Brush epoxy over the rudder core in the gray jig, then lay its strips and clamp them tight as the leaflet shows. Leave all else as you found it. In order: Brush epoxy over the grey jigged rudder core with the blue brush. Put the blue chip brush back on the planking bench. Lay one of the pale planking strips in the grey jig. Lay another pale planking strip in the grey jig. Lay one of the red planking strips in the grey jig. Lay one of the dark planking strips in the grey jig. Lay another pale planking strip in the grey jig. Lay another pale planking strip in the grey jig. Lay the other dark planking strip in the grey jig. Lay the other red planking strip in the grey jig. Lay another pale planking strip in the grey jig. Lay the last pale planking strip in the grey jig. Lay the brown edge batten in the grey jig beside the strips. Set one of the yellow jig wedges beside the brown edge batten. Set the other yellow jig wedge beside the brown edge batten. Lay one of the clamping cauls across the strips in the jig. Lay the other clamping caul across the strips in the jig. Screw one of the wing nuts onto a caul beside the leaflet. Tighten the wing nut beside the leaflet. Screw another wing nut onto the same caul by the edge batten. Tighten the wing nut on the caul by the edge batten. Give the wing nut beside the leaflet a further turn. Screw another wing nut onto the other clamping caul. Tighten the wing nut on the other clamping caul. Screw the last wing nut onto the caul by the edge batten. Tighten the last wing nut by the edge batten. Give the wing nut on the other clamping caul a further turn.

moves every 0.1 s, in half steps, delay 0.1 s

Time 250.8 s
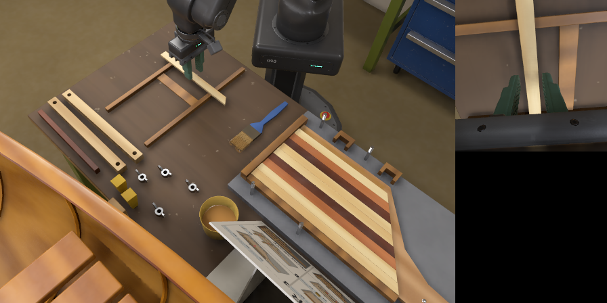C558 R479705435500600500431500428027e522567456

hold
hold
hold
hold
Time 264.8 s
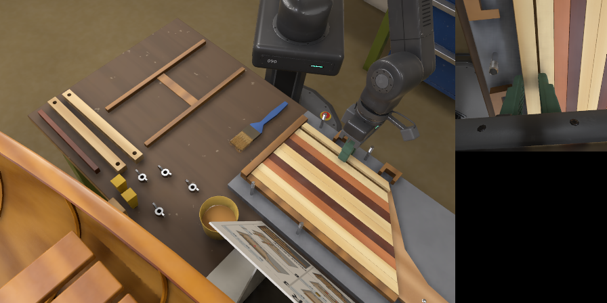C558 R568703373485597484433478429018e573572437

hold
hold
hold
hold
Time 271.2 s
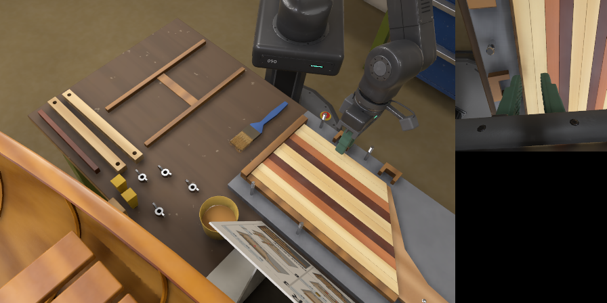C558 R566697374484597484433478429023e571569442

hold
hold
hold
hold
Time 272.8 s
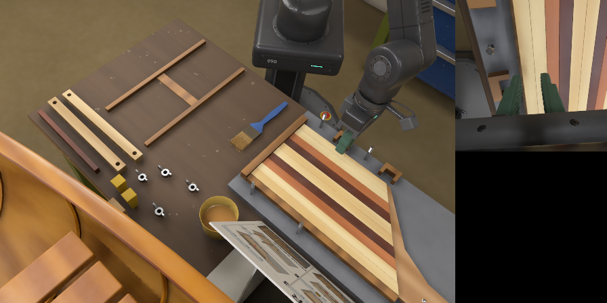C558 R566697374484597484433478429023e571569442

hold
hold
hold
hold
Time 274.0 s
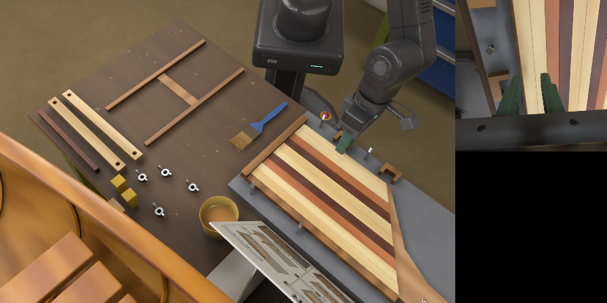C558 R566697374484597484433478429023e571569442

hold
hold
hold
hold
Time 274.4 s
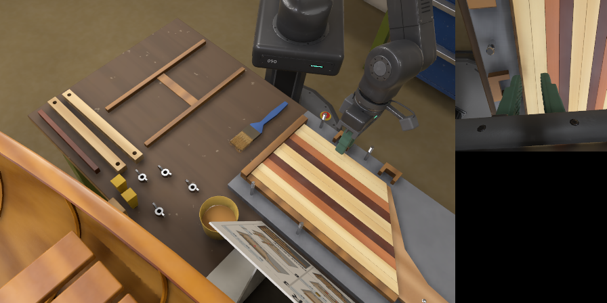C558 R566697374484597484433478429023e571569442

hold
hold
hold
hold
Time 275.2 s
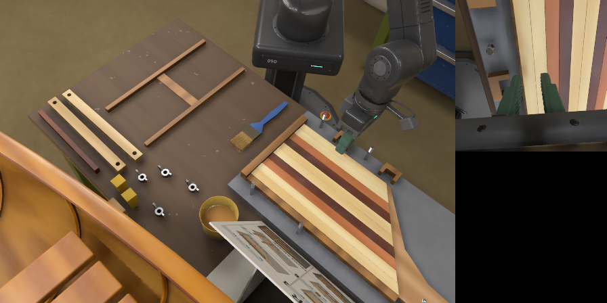C558 R566697374484597484433478429023e571569442

hold
hold
hold
hold
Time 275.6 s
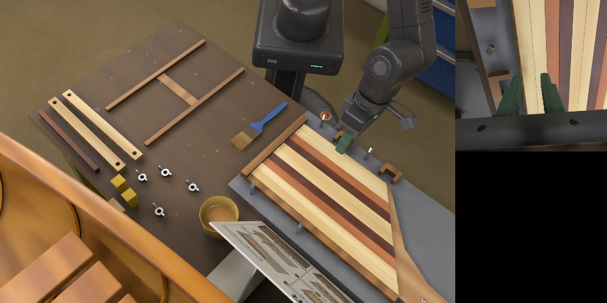C558 R566697374484597484433478429023e571569442

hold
hold
hold
hold
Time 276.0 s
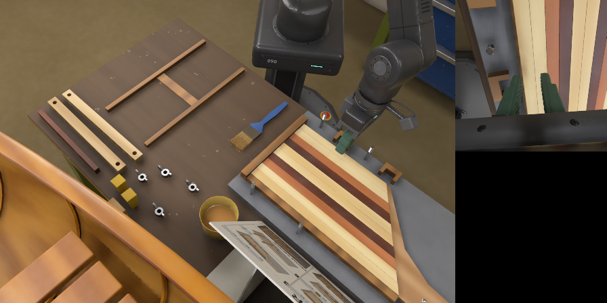C558 R566697374484597484433478429023e571569442

hold
hold
hold
hold
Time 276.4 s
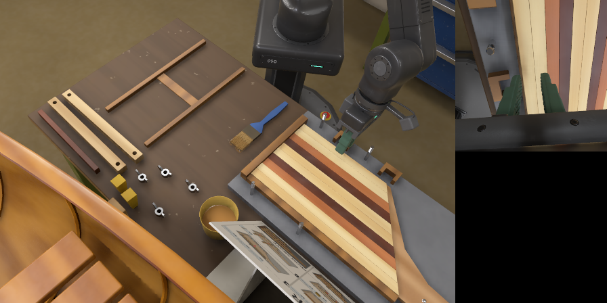C558 R566697374484597484433478429023e571569442

hold
hold
hold
hold
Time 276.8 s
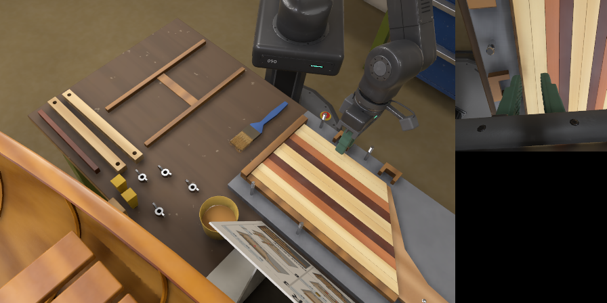C558 R566697374484597484433478429023e571569442

hold
hold
hold
hold
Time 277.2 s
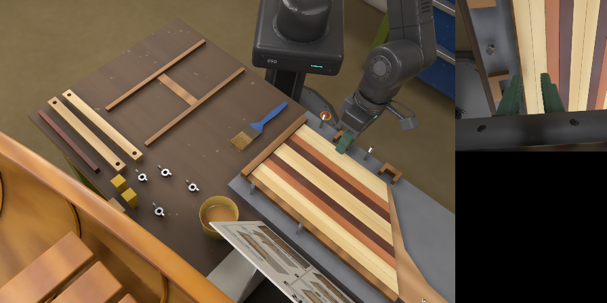C558 R566697374484597484433478429023e571569442

hold
hold
hold
hold
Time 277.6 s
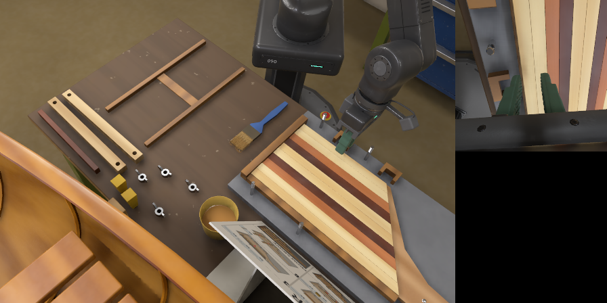C558 R566697374484597484433478429023e571569442

hold
hold
hold
hold
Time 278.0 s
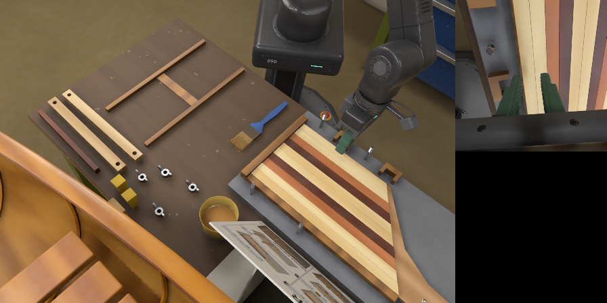C558 R566697374484597484433478429023e571569442

hold
hold
hold
hold
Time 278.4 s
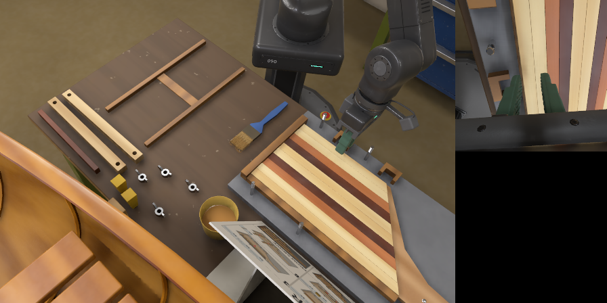C558 R566697374484597484433478429023e571569442

hold
hold
hold
hold
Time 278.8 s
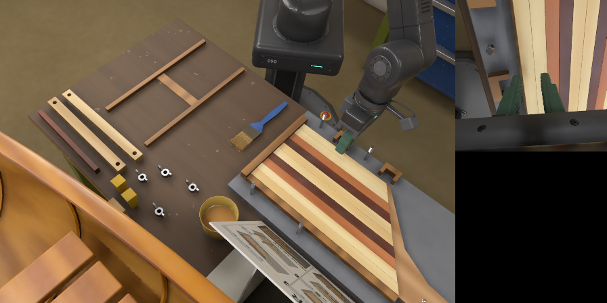C558 R566697374484597484433478429023e571569442

hold
hold
hold
hold
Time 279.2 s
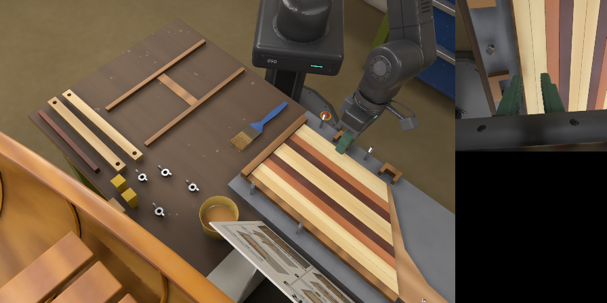C558 R566697374484597484433478429023e571569442

hold
hold
hold
hold
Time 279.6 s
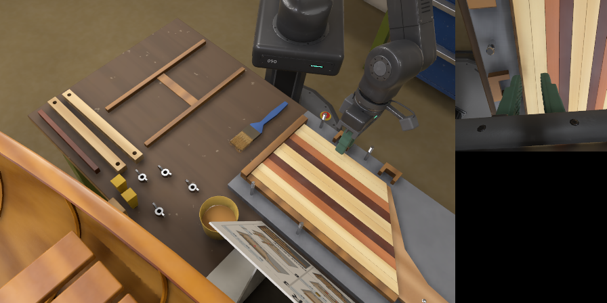C558 R566697374484597484433478429023e571569442

hold
hold
hold
hold
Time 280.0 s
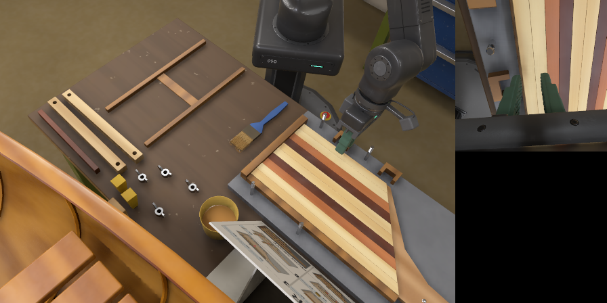C558 R566697374484597484433478429023e571569442

hold
hold
hold
hold
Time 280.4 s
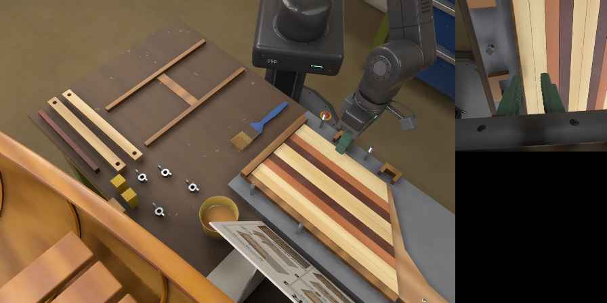C558 R566697374484597484433478429023e571569442

hold
hold
hold
hold
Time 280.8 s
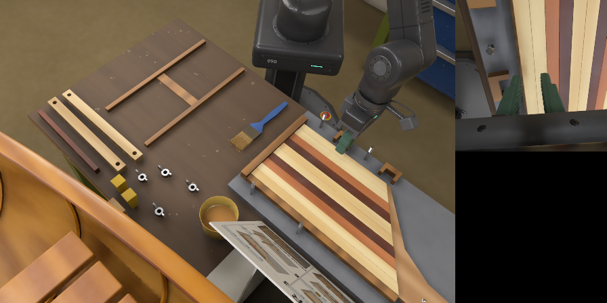C558 R566697374484597484433478429023e571569442

hold
hold
hold
hold
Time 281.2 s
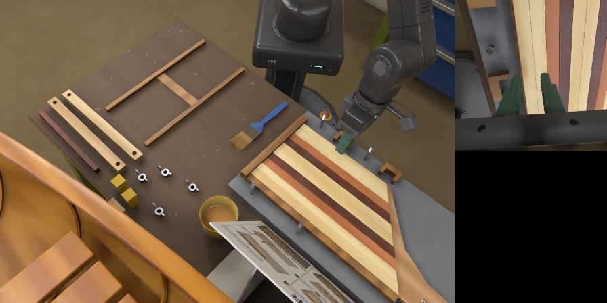C558 R566697374484597484433478429023e571569442

hold
hold
hold
hold
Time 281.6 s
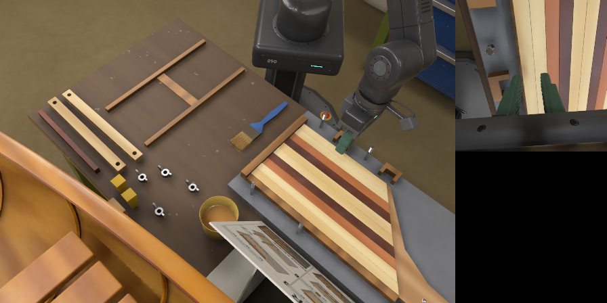C558 R566697374484597484433478429023e571569442

hold
hold
hold
hold
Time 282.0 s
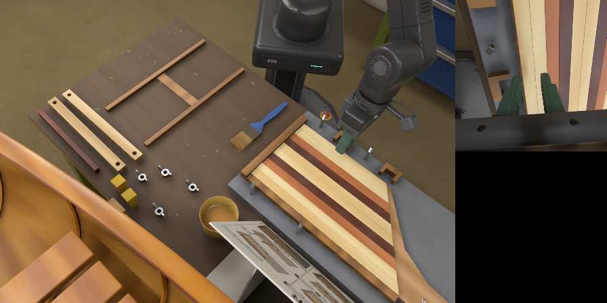C558 R566697374484597484433478429023e571569442

hold
hold
hold
hold
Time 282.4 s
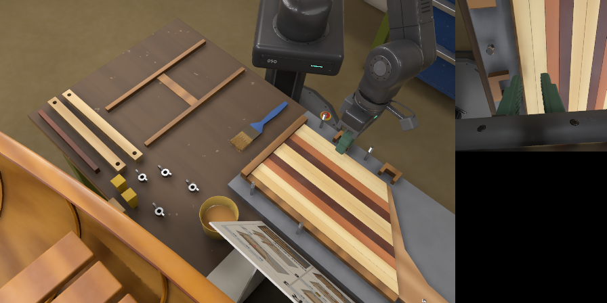C558 R566697374484597484433478429023e571569442

hold
hold
hold
hold
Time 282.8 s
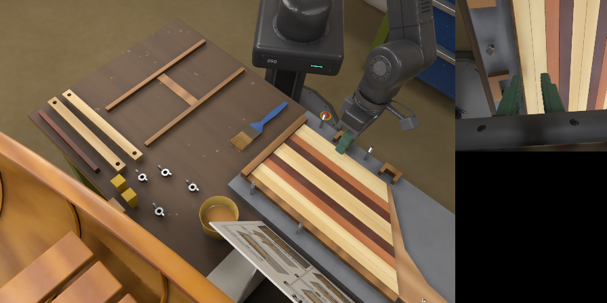C558 R566697374484597484433478429023e571569442

hold
hold
hold
hold
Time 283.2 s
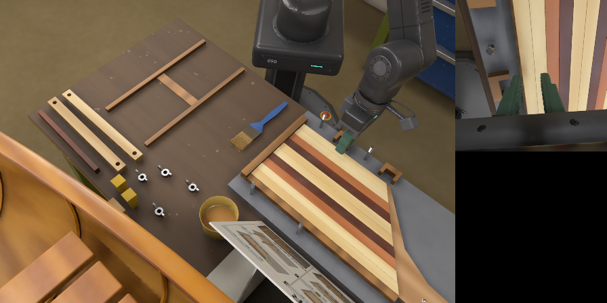C558 R566697374484597484433478429023e571569442

hold
hold
hold
hold
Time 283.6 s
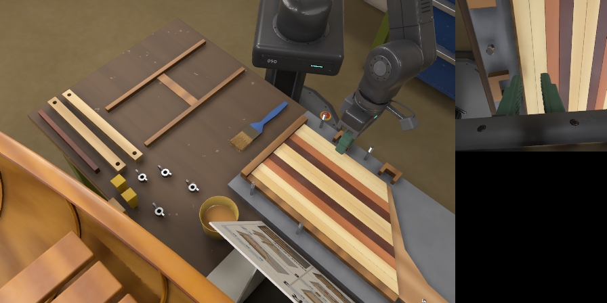C558 R566697374484597484433478429023e571569442

hold
hold
hold
hold
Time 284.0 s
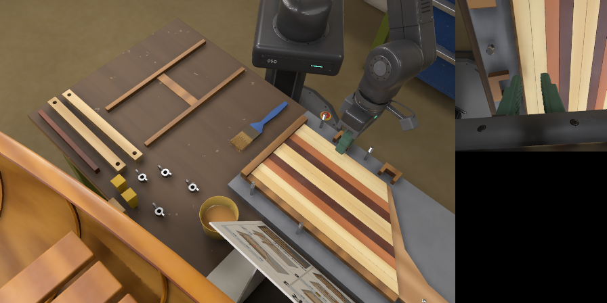C558 R566697374484597484433478429023e571569442

hold
hold
hold
hold
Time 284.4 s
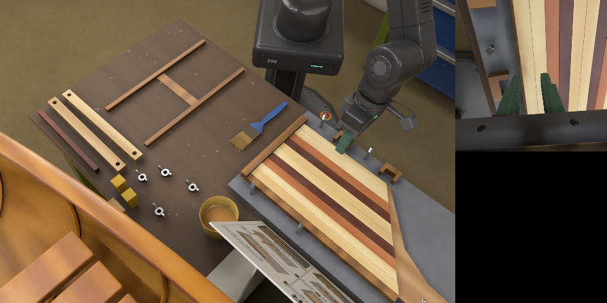C558 R566697374484597484433478429023e571569442

hold
hold
hold
hold
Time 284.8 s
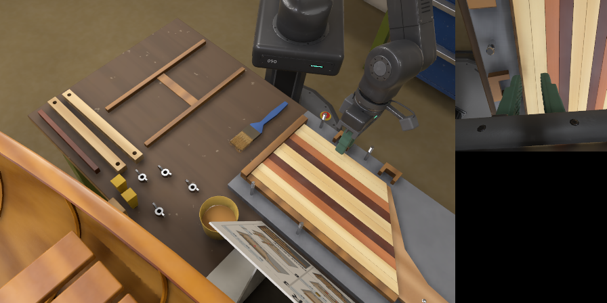C558 R566697374484597484433478429023e571569442

hold
hold
hold
R494498502
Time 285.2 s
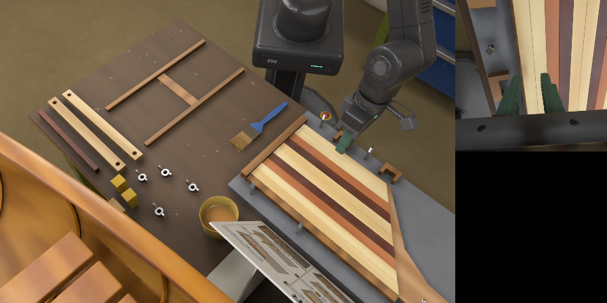C558 R566697374484597484433478429023e571569442

R472498504
R443498505
R417498507
R398500508501500498497
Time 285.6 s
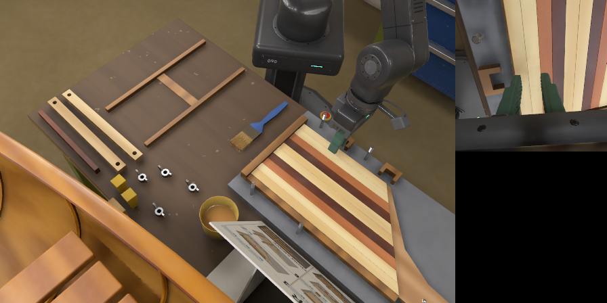C558 R558697375485598484433478429023e566568443

R392500507
R392498507503500497507
R392498507
R392498507504500499500
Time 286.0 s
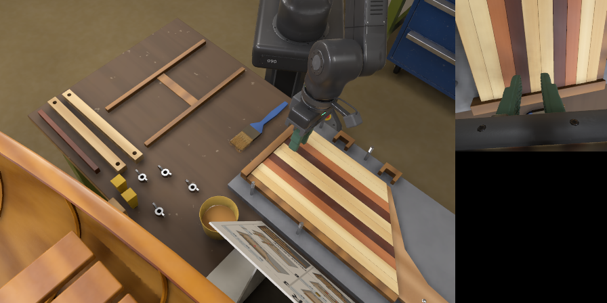C558 R534697376487598486432481429020e554568441

R393500509504500499500
R393500509503500497500
R393498509503500497500
R392498507504500499500
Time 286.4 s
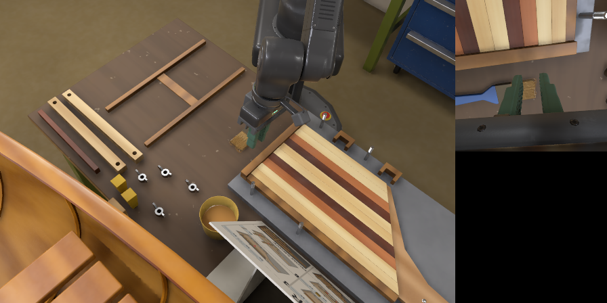C558 R511697378490599488432485428020e543570439

R393500509504500499500
R393500509503502497500
R393498509503502497500
R394498509503500497500
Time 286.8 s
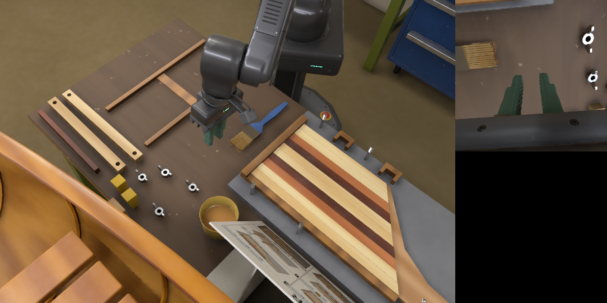C558 R487697379493599491431488428020e530574436

R394498509504500499500
R394498509504500499500
R394498507503500497500
R394498509503500497500
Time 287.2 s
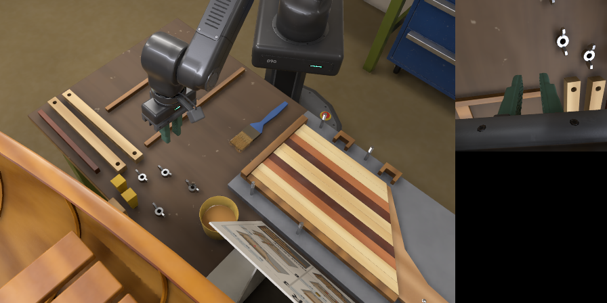C558 R463697381495600494431492428020e516580433

R394498509504502499500
R394498509504502499500
R394500509503500497500
R394500509503500497500
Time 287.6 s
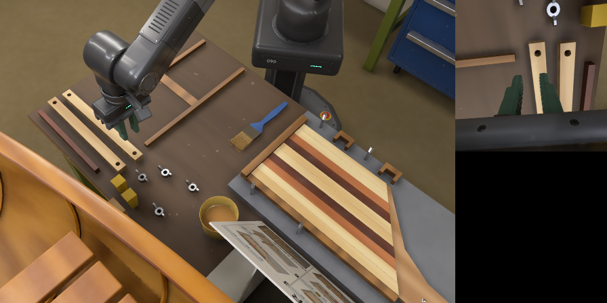C558 R439697382498600497431496428020e502590431

R396506508503500497500
R398514508503500497500
R408524507
R422528505
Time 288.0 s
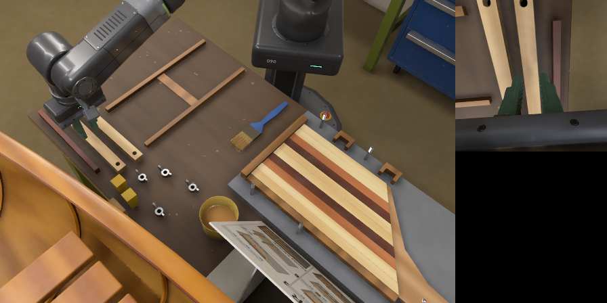C558 R416699384501600500431500428020e487606428

R445524505
R466516503
R486506502
hold
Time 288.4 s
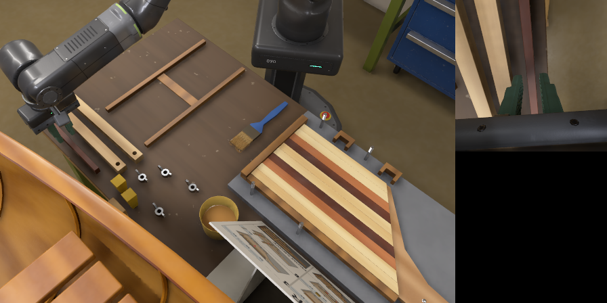C558 R405704384501600500431500428020e481614428

hold
R502498501
hold
hold
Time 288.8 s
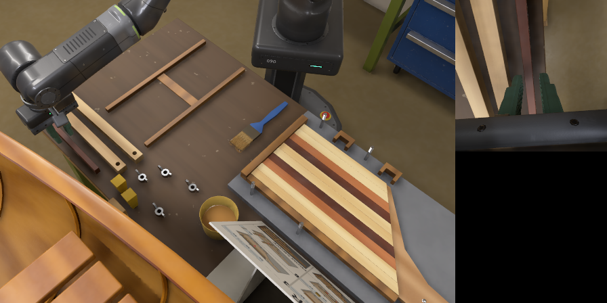C558 R405705385500600500431500428020e481614428

R504498501
R506496500
hold
hold
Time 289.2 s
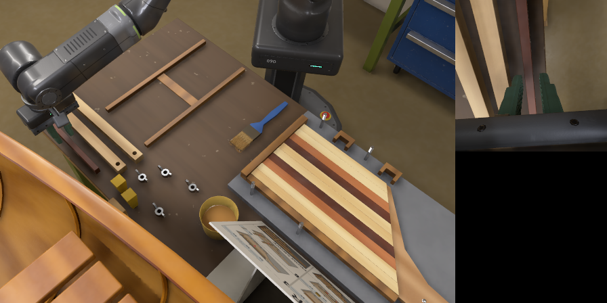C558 R406704384500600500431500428020e482613428

hold
hold
hold
hold
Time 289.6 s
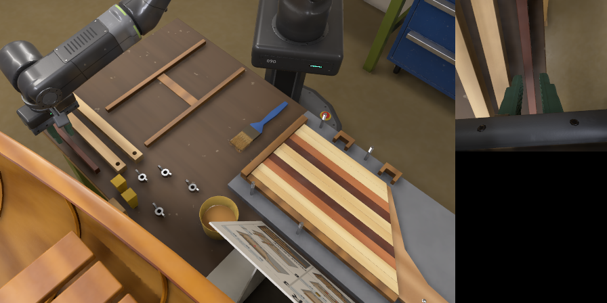C558 R406704384500600500431500428020e482614428

hold
hold
hold
hold
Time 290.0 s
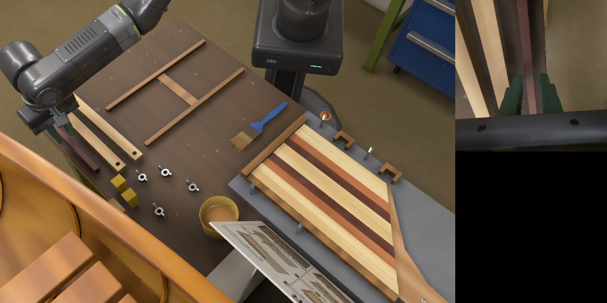C558 R406704384500600500431500428020e482614428

hold
hold
hold
hold
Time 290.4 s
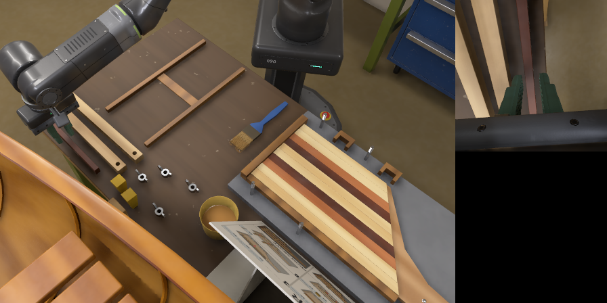C558 R406704384500600500431500428020e482614428

hold
hold
hold
hold
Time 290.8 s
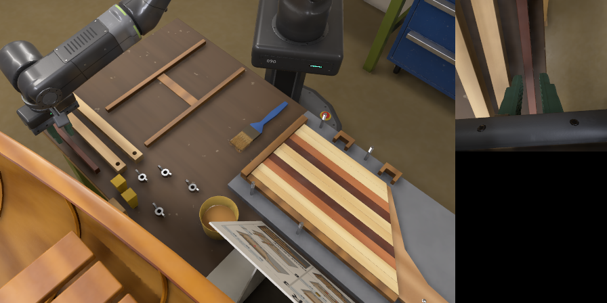C558 R406704384500600500431500428020e482614428

hold
hold
hold
hold
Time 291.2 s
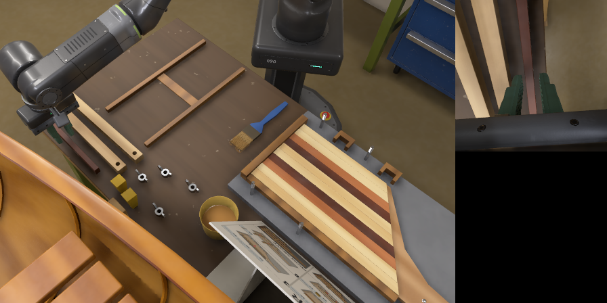C558 R406704384500600500431500428020e482614428

hold
hold
hold
hold
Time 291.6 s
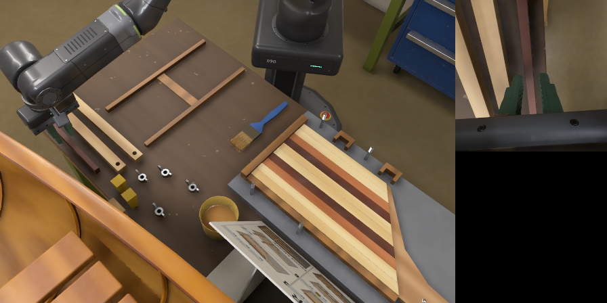C558 R406704384500600500431500428020e482614428

hold
hold
hold
hold
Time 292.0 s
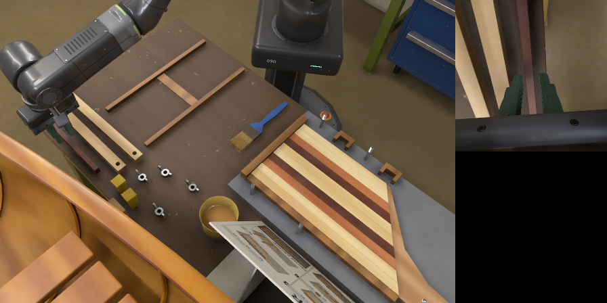C558 R406704384500600500431500428020e482614428

hold
hold
hold
hold
